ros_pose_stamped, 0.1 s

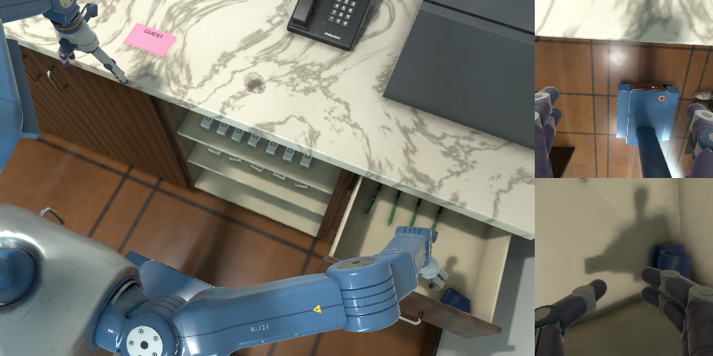R 465 -682 68, 3 -39 -92, -15 -91 38, 35, tips 0 -26 145, 12 25 147, -12 25 147. L 546 225 344, 0 0 -100, 0 -100 0, 126, tips 0 75 145, 12 -74 147, -12 -74 147. Camera 108 -401 1208, 36 15 -92, 40 -92 0
right_pose: {position: {x: 0.4652, y: -0.6819, z: 0.0675}, orientation: {x: 0.977, y: -0.071, z: 0.030, w: 0.199}}
right_gripper: {position: 0.0348}
right_thumb: {thumb_x: 0.0000, thumb_y: -0.0264, thumb_z: 0.1452}
right_index: {index_x: 0.0115, index_y: 0.0254, index_z: 0.1466}
right_middle: {middle_x: -0.0115, middle_y: 0.0255, middle_z: 0.1468}
left_pose: {position: {x: 0.5461, y: 0.2252, z: 0.3436}, orientation: {x: 1.000, y: 0.000, z: -0.001, w: 0.000}}
left_gripper: {position: 0.1261}
left_thumb: {thumb_x: 0.0000, thumb_y: 0.0751, thumb_z: 0.1454}
left_index: {index_x: 0.0115, index_y: -0.0741, index_z: 0.1465}
left_middle: {middle_x: -0.0115, middle_y: -0.0741, middle_z: 0.1465}

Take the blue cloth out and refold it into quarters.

right_pose: {position: {x: 0.4635, y: -0.7084, z: 0.0667}, orientation: {x: 0.975, y: -0.088, z: 0.029, w: 0.202}}
right_gripper: {position: 0.0396}
right_thumb: {thumb_x: 0.0000, thumb_y: -0.0288, thumb_z: 0.1452}
right_index: {index_x: 0.0115, index_y: 0.0279, index_z: 0.1466}
right_middle: {middle_x: -0.0115, middle_y: 0.0281, middle_z: 0.1460}
left_pose: {position: {x: 0.5462, y: 0.2250, z: 0.3436}, orientation: {x: 1.000, y: 0.000, z: -0.001, w: 0.000}}
